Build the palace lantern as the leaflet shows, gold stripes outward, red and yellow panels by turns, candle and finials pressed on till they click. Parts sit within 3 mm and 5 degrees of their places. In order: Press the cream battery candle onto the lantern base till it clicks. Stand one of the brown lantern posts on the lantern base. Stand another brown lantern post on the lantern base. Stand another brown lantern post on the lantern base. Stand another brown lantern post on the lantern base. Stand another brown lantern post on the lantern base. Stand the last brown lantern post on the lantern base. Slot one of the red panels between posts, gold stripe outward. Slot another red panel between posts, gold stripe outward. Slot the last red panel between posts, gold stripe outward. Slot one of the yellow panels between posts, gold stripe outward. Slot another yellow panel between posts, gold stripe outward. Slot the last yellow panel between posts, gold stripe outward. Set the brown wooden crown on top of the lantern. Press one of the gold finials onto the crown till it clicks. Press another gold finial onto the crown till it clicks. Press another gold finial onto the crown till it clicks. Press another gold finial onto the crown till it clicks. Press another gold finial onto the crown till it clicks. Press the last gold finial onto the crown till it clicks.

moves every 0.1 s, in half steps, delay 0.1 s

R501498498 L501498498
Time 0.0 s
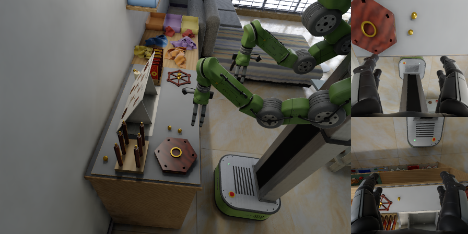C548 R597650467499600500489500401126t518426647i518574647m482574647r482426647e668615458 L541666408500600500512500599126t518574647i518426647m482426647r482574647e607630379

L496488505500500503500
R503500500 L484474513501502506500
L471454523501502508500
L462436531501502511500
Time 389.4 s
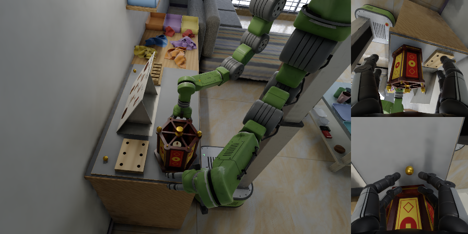C548 R523697409498598482599499485037t518474647i518526647m482527647r482474647e587636465 L526661323490587548402500480126t518574647i518426647m482426647r482574647e581609353

R502524497
R501520498
R500516500
R500512500
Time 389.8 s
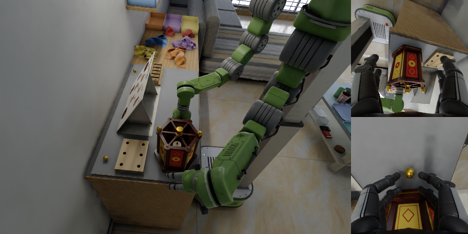C548 R522702408498598482599499485037t518474647i518526647m482527647r482474647e586637464 L526661323490587548402500480126t518574647i518426647m482426647r482574647e581609353

R502508501
hold
R502500501
hold
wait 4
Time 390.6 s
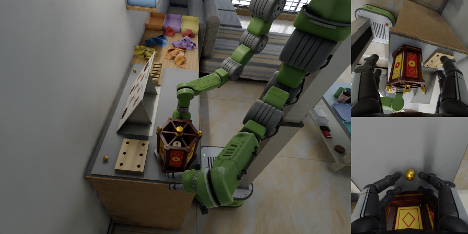C548 R522704408498598482599499485037t518474647i518526647m482527647r482474647e586637464 L526661323490587548402500480126t518574647i518426647m482426647r482574647e581609353

R502500501
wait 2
R502498501
hold
Rt500505500i500495500m500495500r500506500
hold
R503498502t500505500i500495500m500495500r500506500
Rt500505500i500495500m500495500r500506500
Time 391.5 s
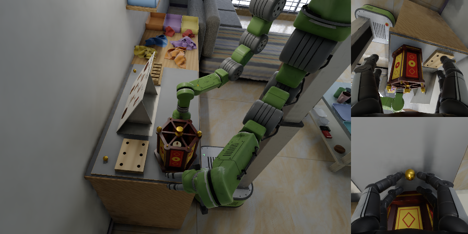C548 R522704408498598482599499485029t518478647i518523647m482523647r482479647e586637464 L526661323490587548402500480126t518574647i518426647m482426647r482574647e581609353

Rt500505500i500495500m500495500r500506500
R502498501t500505500i500495500m500495500r500506500
Rt500505500i500495500m500495500r500506500
Rt500499500i500499500m500495500r500506500
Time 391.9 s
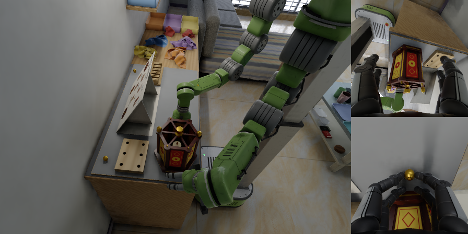C548 R522704408498598482599499485019t518483647i518518647m482517647r482485647e586637464 L526661323490587548402500480126t518574647i518426647m482426647r482574647e581609353

Rt500499500m500495500r500506500
Rm500494500r500506500
Rm500494500r500506500
Rm500494500
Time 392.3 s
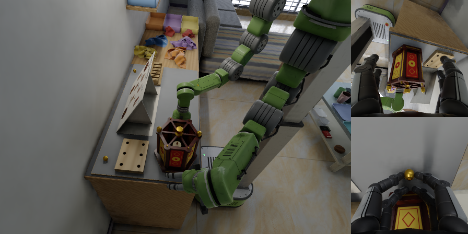C548 R522704408498598482599499485020t518482647i518518647m482511647r482492647e586637464 L526661323490587548402500480126t518574647i518426647m482426647r482574647e581609353

Rm500494500
Rt500505499i500493498m500495498r500506497
Rt500511496i500484494m500486493r500515492
Rt500517493i500476489m500479487r500524486
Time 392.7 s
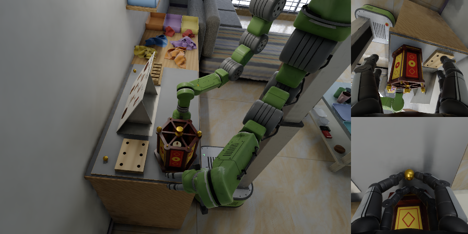C548 R522704408498598482599499485018t518483647i518517647m482507647r482495647e586637464 L526661323490587548402500480126t518574647i518426647m482426647r482574647e581609353

Rt500517492i500475488m500477486r500524485
Rt500518492i500475488r500525486
Ri500475489r500524486
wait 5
R503482505
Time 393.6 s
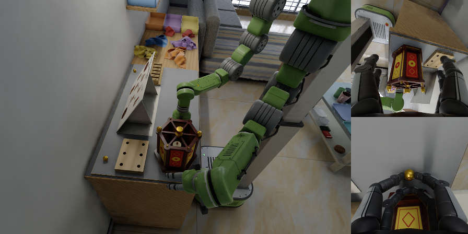C548 R522704408498598482599499485015t518484646i518516646m482506646r482496646e586637464 L526661323490587548402500480126t518574647i518426647m482426647r482574647e581609353

R504460508
R504440511
R504428511
R504418508501502498500
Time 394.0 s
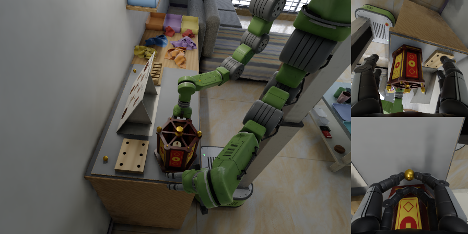C548 R523694409498598481599500485015t518484646i518516646m482506646r482496646e587636465 L526661323490587548402500480126t518574647i518426647m482426647r482574647e581609353

R503412505501504498500
R503412502500506500500
R504414501500506500500
R507416501501506498500
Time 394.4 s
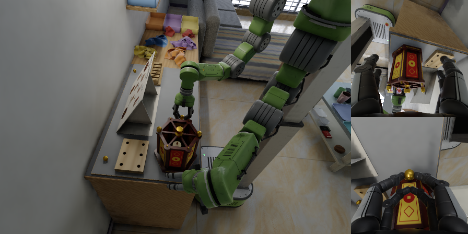C548 R523676410497598481598500482015t518484646i518516646m482506646r482496646e587633465 L526661323490587548402500480126t518574647i518426647m482426647r482574647e581609352

R509416502501504498500
R509416502501504498500
R507418501501506498500
R510422487501508498500
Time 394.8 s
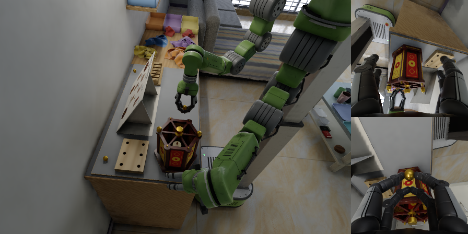C548 R524658410496598482598500478015t518484646i518516646m482506646r482496646e585627463 L526661323490587548402500480126t518574647i518426647m482426647r482574647e581609353

R512432469501510498500
R511454445500510500500e483464466
R512480427500510500500
R513496419500510500500
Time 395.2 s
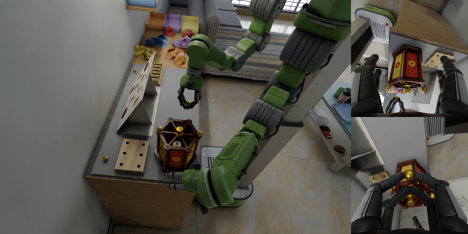C548 R526647401495598482596500471015t518484646i518516646m482506646r482496646e582619458 L526661324490587548402500480126t518574647i518426647m482426647r482574647e581609353

R514504422500510500500
R510514446
R507522472497504500500
R505518491
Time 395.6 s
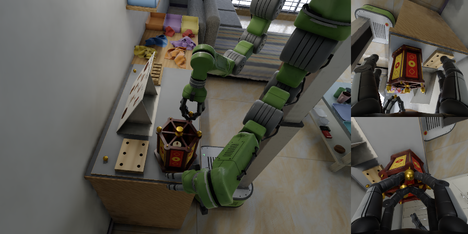C548 R528649387495599484594499466015t518485646i518516646m482506646r482496646e579618449 L526661323490587548402500480126t518574647i518426647m482426647r482574647e581609353

hold
hold
hold
R502504501
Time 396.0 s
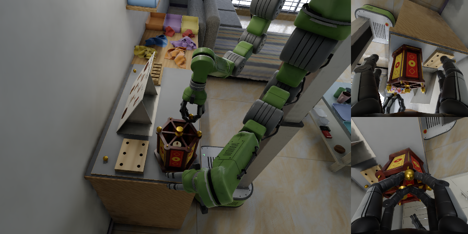C548 R529650386494598483594499465015t518485646i518516646m482506646r482496646e579620449 L526661324490587548402500480126t518574647i518426647m482426647r482574647e581609353

R500508503
R500510503
R502510504
R502508504
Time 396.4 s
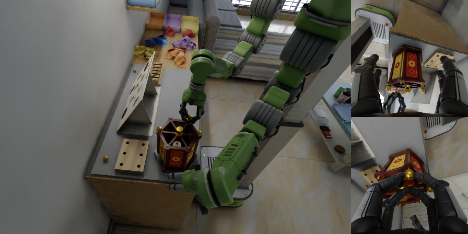C548 R528652386494598483594499465015t518485646i518516646m482506646r482496646e580620449 L526661323490587548402500480126t518574647i518426647m482426647r482574647e581609353

R500504503
hold
hold
hold
R502500501
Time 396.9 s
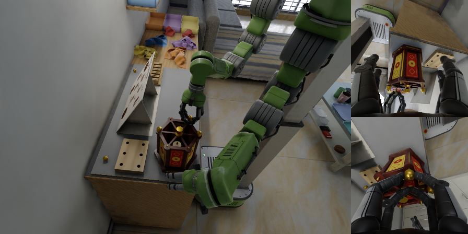C548 R528653386494598483594499465015t518485646i518516646m482506646r482496646e580621449 L526661323490587548402500480126t518574647i518426647m482426647r482574647e581609353

hold
R499502502
R500502503
R502502504
R502502501
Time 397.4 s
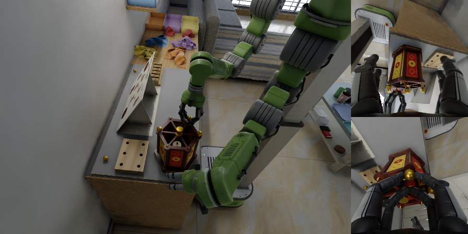C548 R528654386494598483594499465015t518485646i518516646m482506646r482496646e579621449 L526661323490587548402500480126t518574647i518426647m482426647r482574647e581609353

R502504501
R502504501
R503504502
R502502501
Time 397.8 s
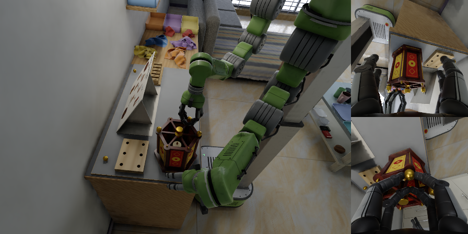C548 R528655386494598483594499465015t518485646i518516646m482506646r482496646e579622449 L526661323490587548402500480126t518574647i518426647m482426647r482574647e581609353

R503504502
R502504504
R503504505
R505504504
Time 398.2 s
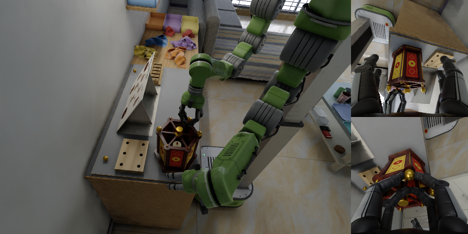C548 R528656386494598482594499465015t518485646i518516646m482506646r482496646e580622449 L526661323490587548402500480126t518574647i518426647m482426647r482574647e581609353

R503504502
R500506503
R500506503
R502508501
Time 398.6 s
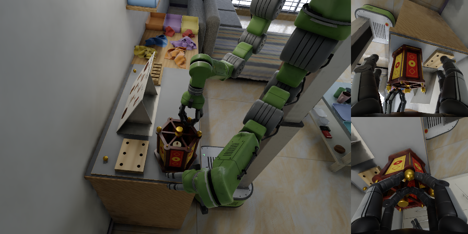C548 R528656386494598482594499465015t518485646i518516646m482506646r482496646e580623450 L527661323490587548402500480126t518574647i518426647m482426647r482574647e581609353

R503498502
hold
R500500503
hold
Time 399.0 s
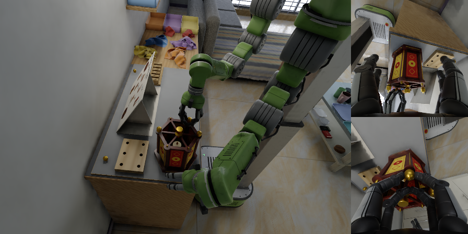C548 R528656386494598483594499465015t518485646i518516646m482506646r482496646e580622450 L526661323490587548402500480126t518574647i518426647m482426647r482574647e581609353

hold
hold
Rt500509497i500487495m500488494r500513494
Rt500501500i500499500m500499500r500501500
Rt500499500i500501500m500501500r500499500
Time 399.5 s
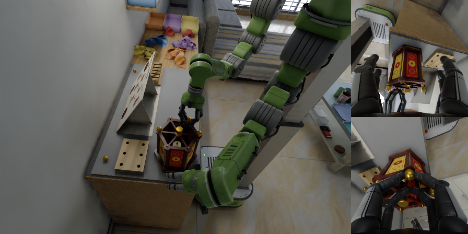C548 R528656386494598483594499465017t518484647i518517647m482507646r482495647e580622450 L527661323490587548402500480126t518574647i518426647m482426647r482574647e581609353

Rt500499500i500501500m500501500r500498500
Rt500498499i500501499m500501499r500498499
Rt500497500i500502500m500502500r500498500
Rt500491500i500508500m500513500r500488500
Rt500489500i500511500m500517500r500481500
Rt500493500i500508500m500515500
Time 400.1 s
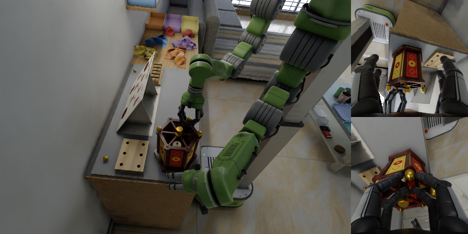C548 R528656386494598483594499465025t518479646i518521647m482511646r482491647e580623450 L526661323490587548402500480126t518574647i518426647m482426647r482574647e581609353

Rt500499500i500503500
Ri500499500
hold
R503494502
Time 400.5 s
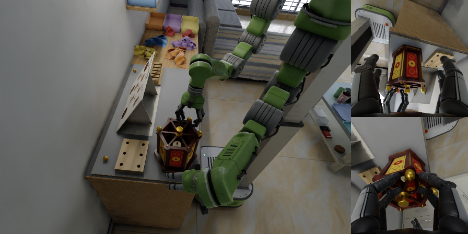C548 R528656386494598483594499465038t518473646i518528647m482526646r482474646e580623450 L526661323490587548402500480126t518574647i518426647m482426647r482574647e581609353

R503486500
R503476500
R503468500
R503466500
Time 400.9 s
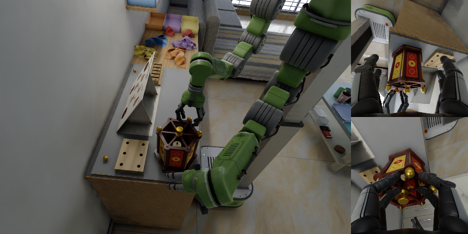C548 R528654386494598482594499465037t518474646i518527647m482526646r482474646e579621449 L526661323490587548402500480126t518574647i518426647m482426647r482574647e581609353

R502468501
R503476502
R503488502
hold
